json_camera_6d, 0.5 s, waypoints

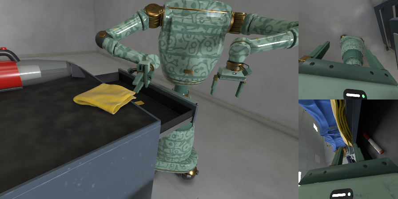R -55 -53 649, -30 64 -71, 0 74 67, 31. L 367 -30 758, -8 89 45, -99 -10 2, 110. Camera 1241, 8 -89 -45
{"right": {"position": [-0.055, -0.053, 0.649], "rotation": [-0.954, -0.198, 0.226, 0.005, 0.742, 0.670], "gripper": 0.031}, "left": {"position": [0.367, -0.030, 0.758], "rotation": [-0.064, 0.448, -0.892, -0.995, -0.099, 0.021], "gripper": 0.110}}

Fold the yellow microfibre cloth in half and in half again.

{"right": {"position": [-0.075, -0.088, 0.618], "rotation": [-0.731, -0.290, 0.618, 0.409, 0.538, 0.737], "gripper": 0.058}, "left": {"position": [0.367, -0.030, 0.758], "rotation": [-0.064, 0.448, -0.892, -0.995, -0.100, 0.021], "gripper": 0.110}}
